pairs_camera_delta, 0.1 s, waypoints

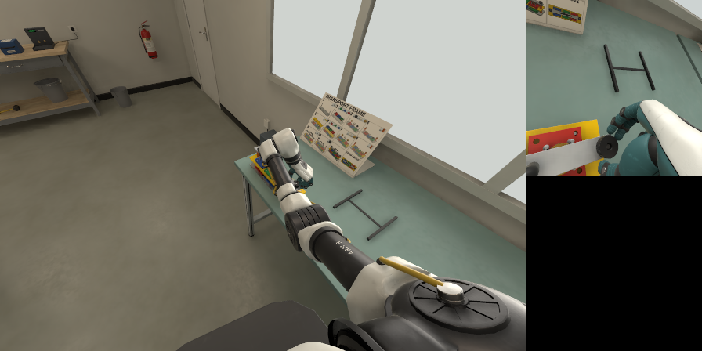R 139 31 824, -20 67 72, 96 27 2, 36, tips 15 21 125, 24 73 125, 7 71 125, -10 42 59, -22 41 54. Base. Head -22 45. Camera 1558, 0 -70 -71

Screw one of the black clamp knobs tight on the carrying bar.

position x=+0 y=+0 z=+1 rotation rx=-0.1 ry=-22.2 rz=-22.2 grip=+1 thumb thumb_x=+0 thumb_y=+0 thumb_z=+0 index index_x=+0 index_y=+0 index_z=+0 middle middle_x=+0 middle_y=+0 middle_z=+0 ring ring_x=+0 ring_y=-3 ring_z=+4 little little_x=+1 little_y=-1 little_z=+4 | base forward=+0 left=+0 turn_left=+0.0 | head pan=+0.3 tilt=+0.1
